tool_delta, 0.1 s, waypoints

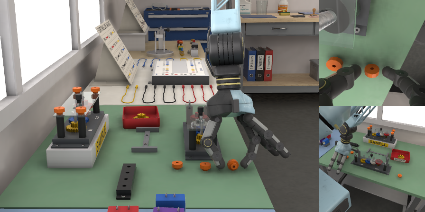R 178 436 1048, 4 97 -26, 100 -2 10, 38, tips 0 -32 176, 30 122 159, 0 29 178, -30 124 157. Base. Camera 462, 0 27 96, 100 1 0

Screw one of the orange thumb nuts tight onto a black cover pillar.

R500500500500500500487t500507500i500502498m500492500r500501499 B500500500
